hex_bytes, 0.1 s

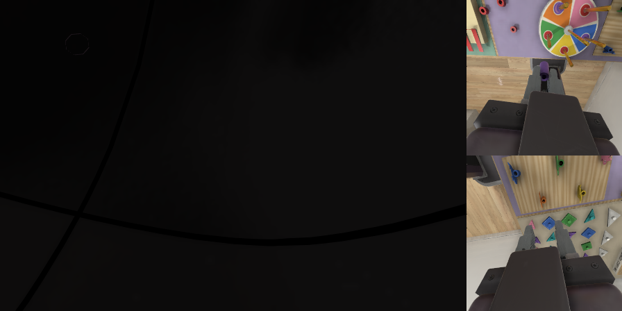R 283 498 292, 0 100 0, -32 0 95, 38. L 10 466 148, 0 100 0, 98 0 17, 16. Base. Camera 1469, 0 86 52, 100 0 0

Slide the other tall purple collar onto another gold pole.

80080080080080080098D8298C57F48097FE86BFFF800800800
